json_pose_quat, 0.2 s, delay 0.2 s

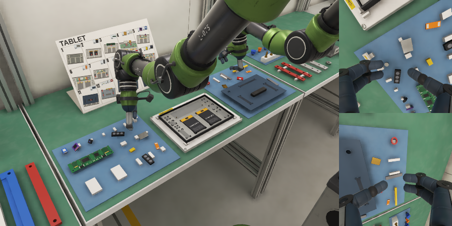R 600 -329 94, 39 -6 -92, 92 8 39, 29, tips 0 -24 129, 12 23 130, -12 23 130. L 555 209 44, 0 0 -100, -84 55 0, 45, tips 0 32 129, 12 -31 130, -12 -30 131. Base. Camera -127 552 722, 61 -47 -64, -59 -80 2
{"right": {"position": [0.600, -0.329, 0.094], "rotation": [0.167, 0.670, 0.714, 0.115], "gripper": 0.029, "thumb": [0.000, -0.024, 0.129], "index": [0.012, 0.023, 0.130], "middle": [-0.012, 0.023, 0.130]}, "left": {"position": [0.555, 0.209, 0.044], "rotation": [0.001, 0.475, -0.880, 0.002], "gripper": 0.045, "thumb": [0.000, 0.032, 0.129], "index": [0.012, -0.031, 0.130], "middle": [-0.012, -0.030, 0.131]}, "base": [0.000, 0.000, 0.000]}

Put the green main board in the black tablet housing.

{"left": {"position": [0.552, 0.322, 0.044], "rotation": [0.003, 0.611, -0.792, -0.001], "middle": [-0.012, -0.031, 0.130]}}
